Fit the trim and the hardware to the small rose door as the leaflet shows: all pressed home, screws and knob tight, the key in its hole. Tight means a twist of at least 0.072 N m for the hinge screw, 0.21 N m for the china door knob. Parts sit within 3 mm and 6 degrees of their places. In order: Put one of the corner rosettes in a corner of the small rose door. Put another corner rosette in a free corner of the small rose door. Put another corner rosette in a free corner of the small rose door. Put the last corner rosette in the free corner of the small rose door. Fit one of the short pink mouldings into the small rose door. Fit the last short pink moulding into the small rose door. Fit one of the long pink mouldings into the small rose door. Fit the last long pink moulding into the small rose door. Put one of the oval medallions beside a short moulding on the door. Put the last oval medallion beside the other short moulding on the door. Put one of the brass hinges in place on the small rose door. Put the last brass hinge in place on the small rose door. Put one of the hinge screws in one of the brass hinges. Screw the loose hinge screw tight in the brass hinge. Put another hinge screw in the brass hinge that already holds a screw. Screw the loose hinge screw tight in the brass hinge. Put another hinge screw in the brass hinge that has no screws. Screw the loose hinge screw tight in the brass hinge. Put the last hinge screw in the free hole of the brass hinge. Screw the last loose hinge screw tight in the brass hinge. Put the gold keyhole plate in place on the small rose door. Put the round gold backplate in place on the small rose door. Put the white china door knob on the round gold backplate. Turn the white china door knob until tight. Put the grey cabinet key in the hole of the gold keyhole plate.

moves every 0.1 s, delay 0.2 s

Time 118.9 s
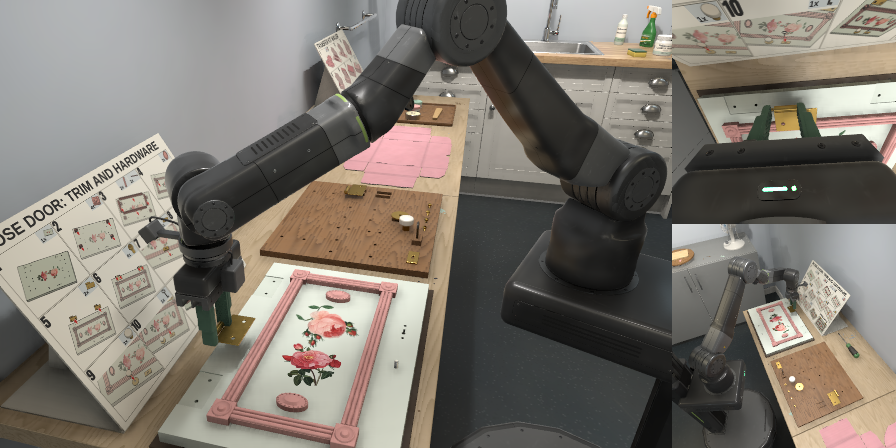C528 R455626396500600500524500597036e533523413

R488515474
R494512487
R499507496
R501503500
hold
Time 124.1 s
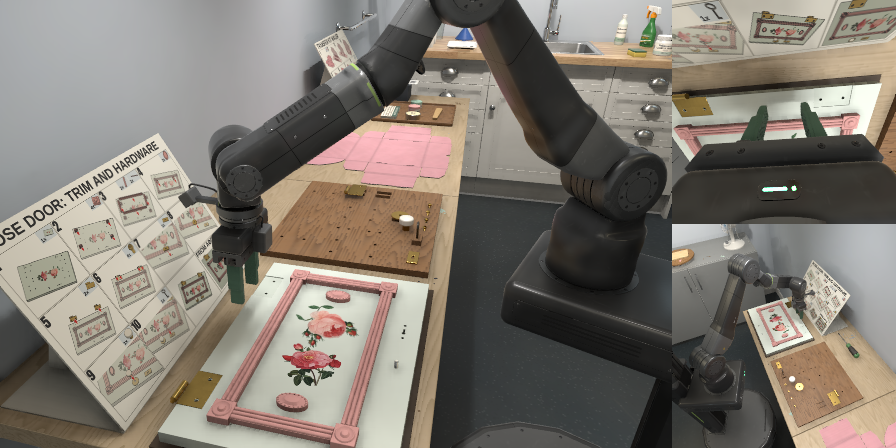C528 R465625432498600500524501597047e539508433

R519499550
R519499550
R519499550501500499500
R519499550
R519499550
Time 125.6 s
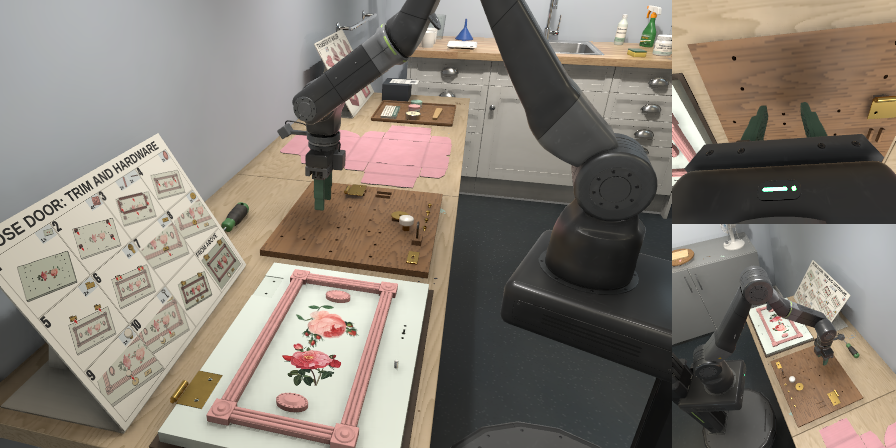C528 R495625516498600500524501597047e549501478

R519500549
R519502549500500500500
R518504547
R515509539
R512512529
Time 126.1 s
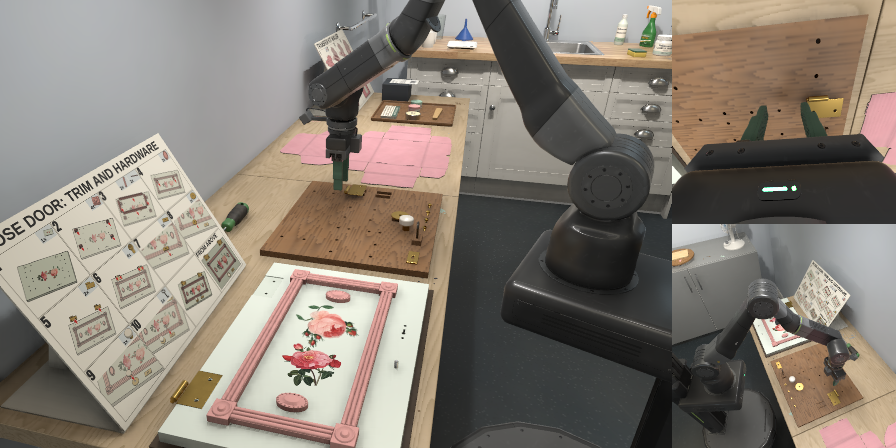C528 R505626544499600500524501597047e552505493

R507510516
R502506505
R500503500
hold
hold
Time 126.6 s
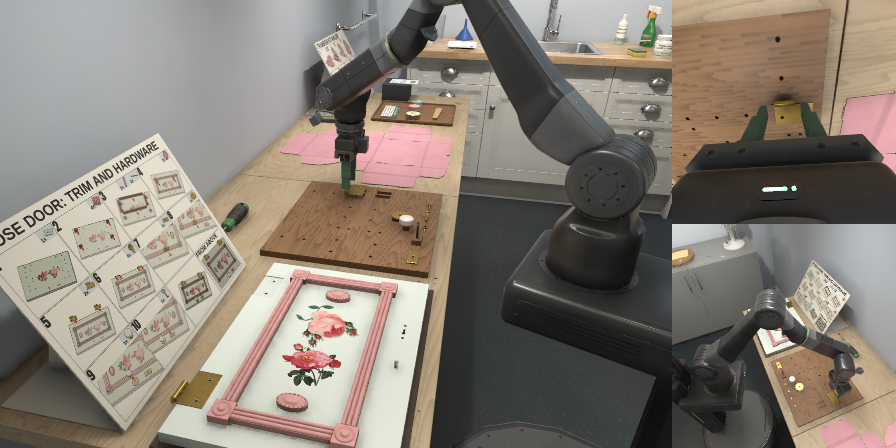C528 R508631552499600500524500597047e551509499

R501499499
hold
hold
hold
R500500498
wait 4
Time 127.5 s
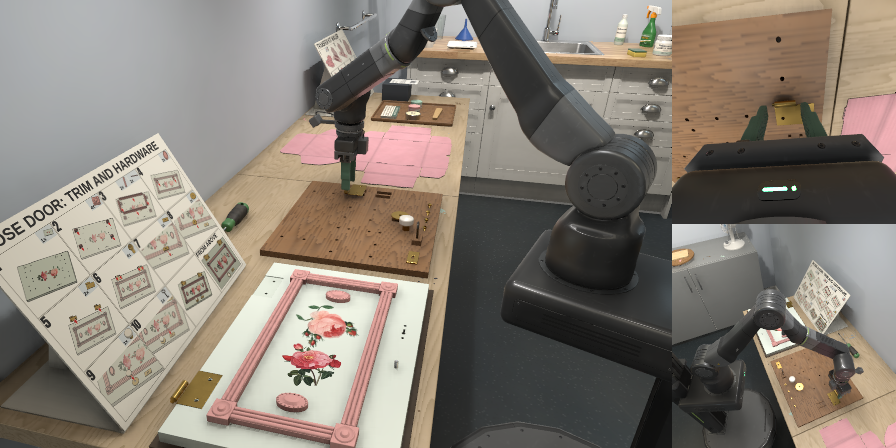C528 R508631552499600500524500597047e551509499

hold
hold
R501504499500499499500
R501509499
R500509500
R501506500
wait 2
R500499499500500500460
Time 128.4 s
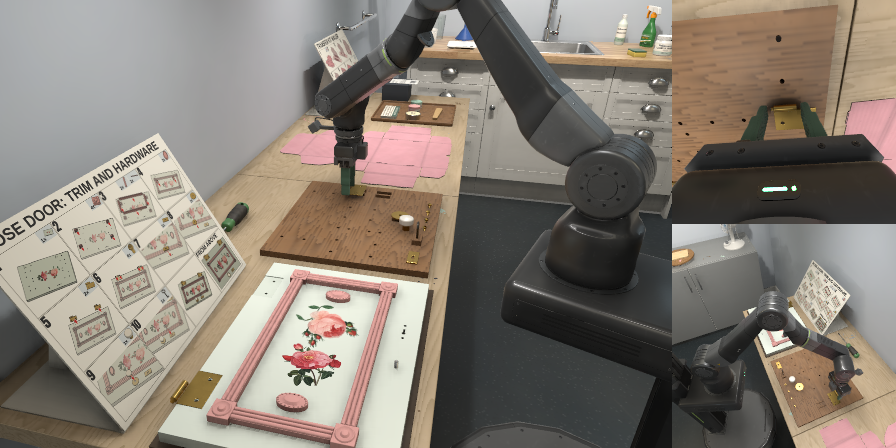C528 R508635552500600500523500597047e550512500

R500499499500500500460
R500499499500500501460
hold
R501499500500500500460
hold
hold
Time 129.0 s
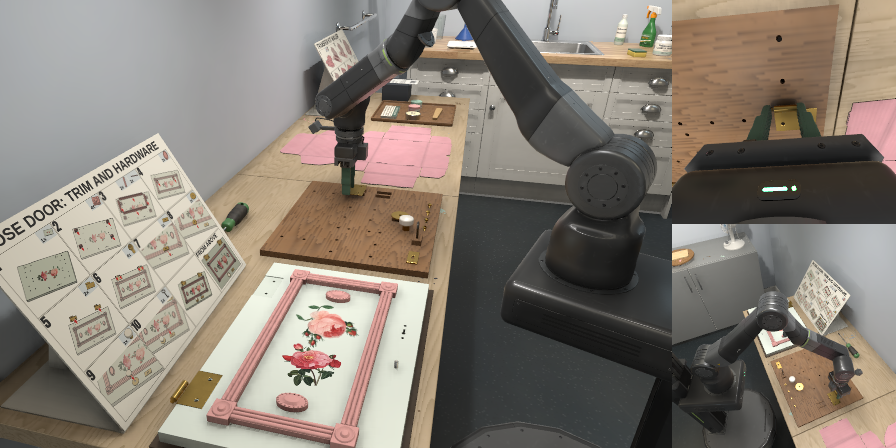C528 R508635552500600500523500597036e550512500

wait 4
R501492499
R500483497
R495479484
R488481470
R484487460
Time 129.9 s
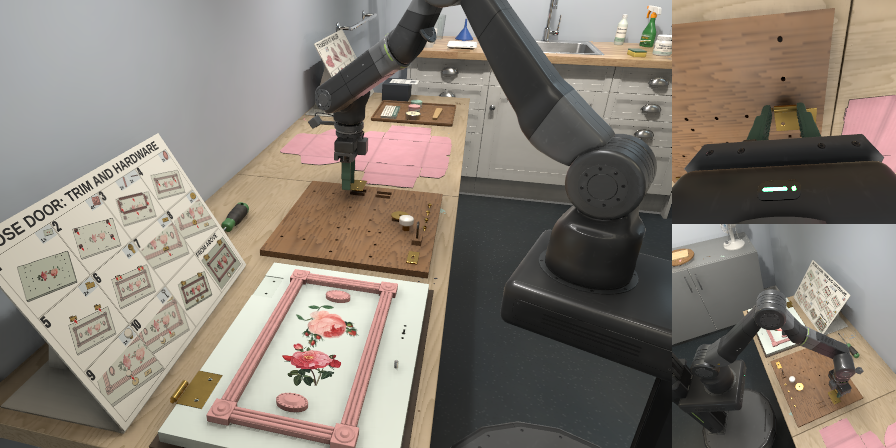C528 R507629549500600500523500597036e552508497

R481494455
R481498453
R481499452
R481499452
R481499453
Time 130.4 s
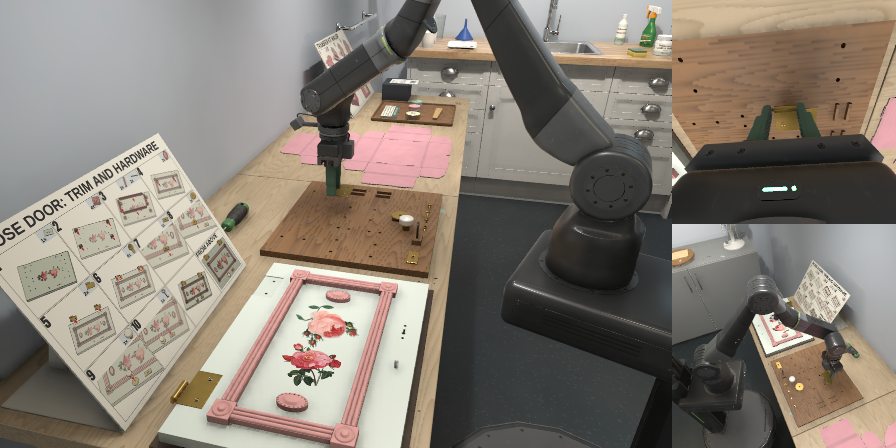C528 R497626525500600500523500597036e549503482

R481499453
R481499453
R481499453
R482499453
R482499453
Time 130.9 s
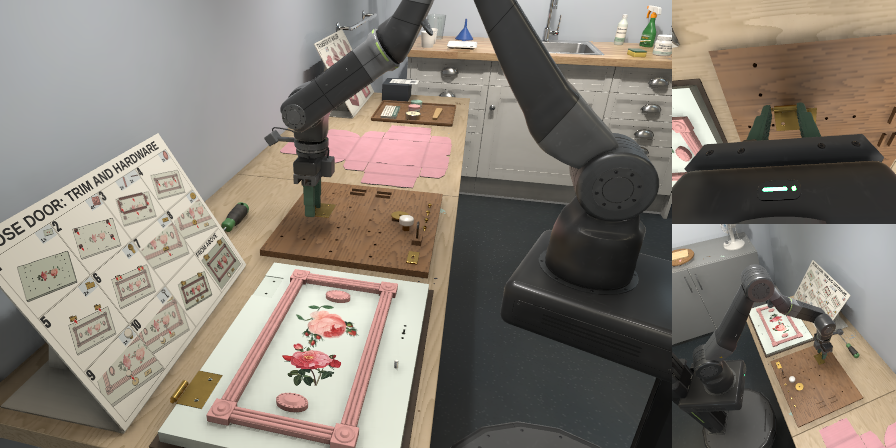C528 R486626499500600500523500597036e545502468

R481499454
R481499454
R481499453500501500500
R481499453
R482500454
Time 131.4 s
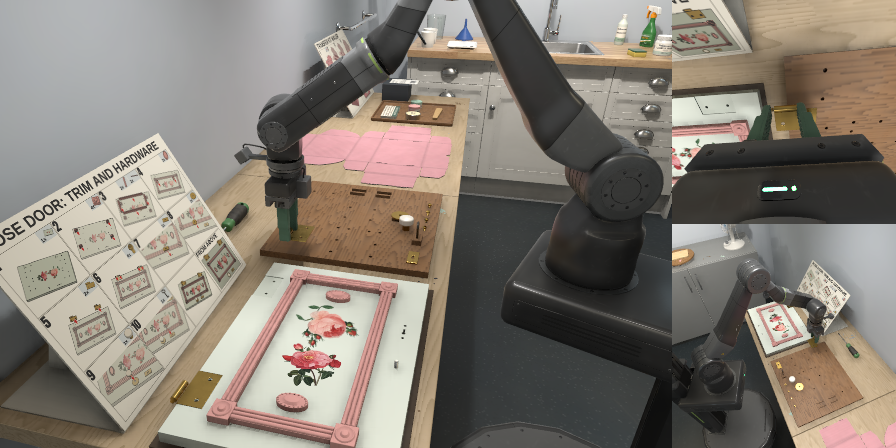C528 R475626472500600501524499597036e541504454

R482502455
R483506456
R486512464
R491515475
R495512487
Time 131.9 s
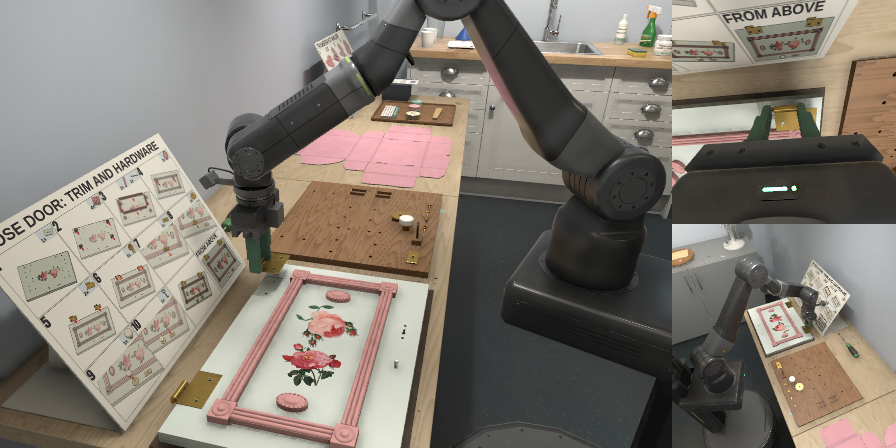C528 R465629448501600501524499597036e535510441

R499507496
hold
hold
hold
hold
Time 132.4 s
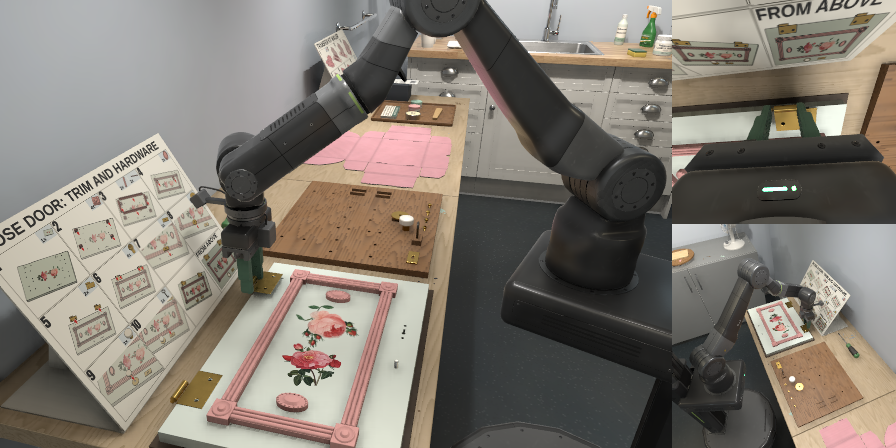C528 R463633445500600500524500597036e533513439

hold
hold
R502499501
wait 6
R500500500497500502500
R500501499496500504500
R500502499497500503500
R501502500
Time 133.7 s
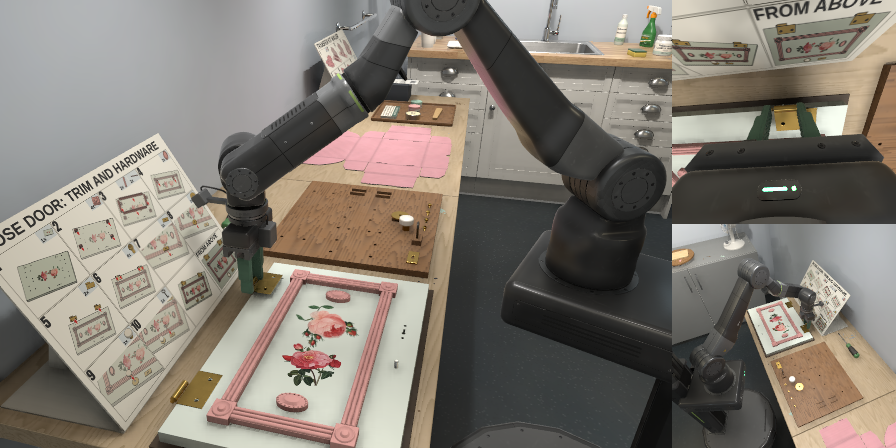C528 R463634445497600497524503597036e533513440

R501501501
R502500502
R502500502503499499500
R502500501504499499500
R502500500503500500500
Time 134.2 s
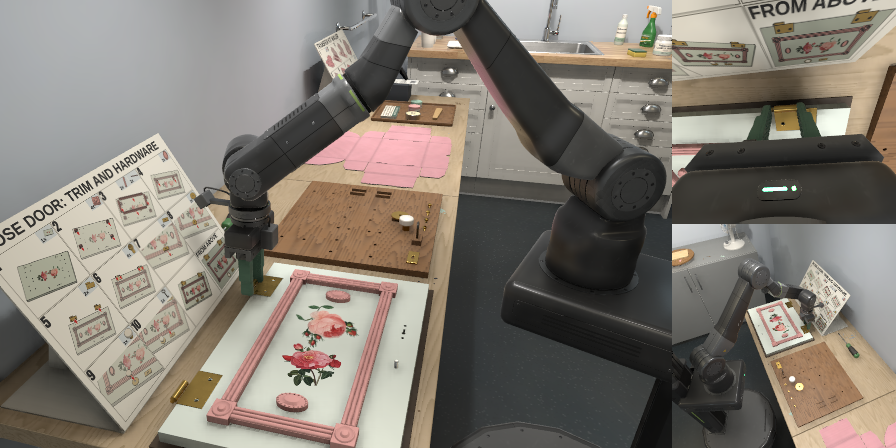C528 R463635445497600497524503597036e533513440

R503500499
hold
hold
R501500500
hold
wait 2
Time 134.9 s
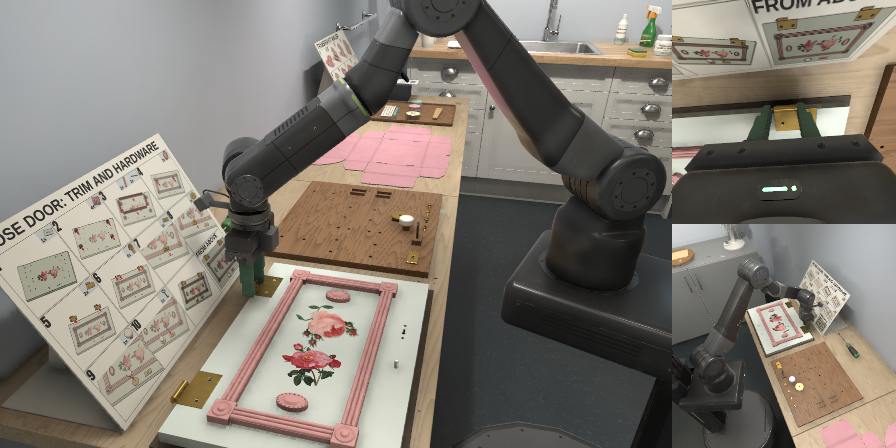C528 R464635445498600500524500597036e533513439

R501499500500500500514
R501499500500500500509
hold
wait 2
R502497501
R502490501
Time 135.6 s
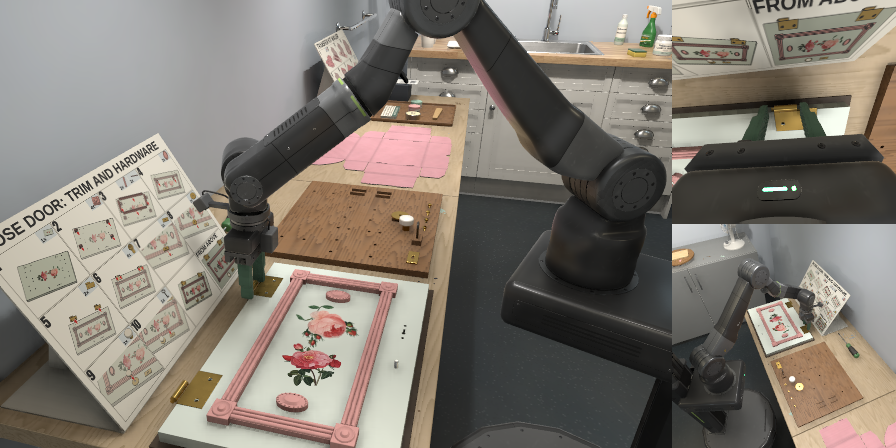C528 R464635444498600500524500597045e533514439

R502481501500499500500
R503468502500498500500
R508460505500497500473
R522466514500496500500
R535478523500496500500
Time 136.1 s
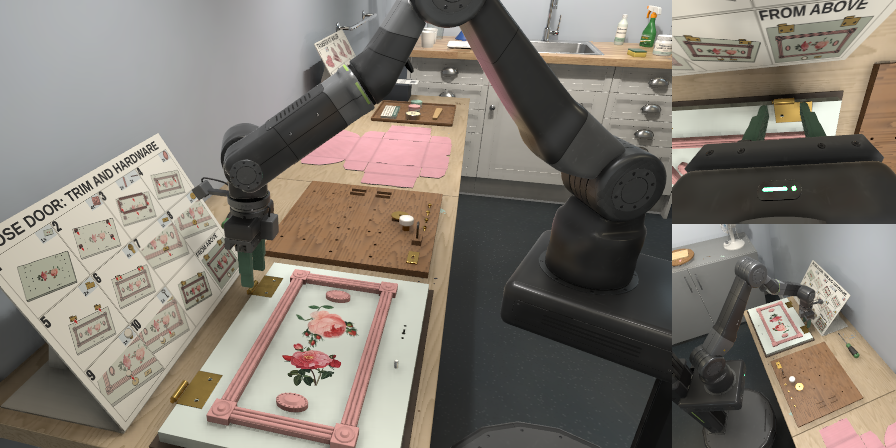C528 R464625445498600500522500598045e539506440

R542488528500496500500
R544494530500496499500
R544498530500496499500
R543499529500496499500
R543499529500496499500
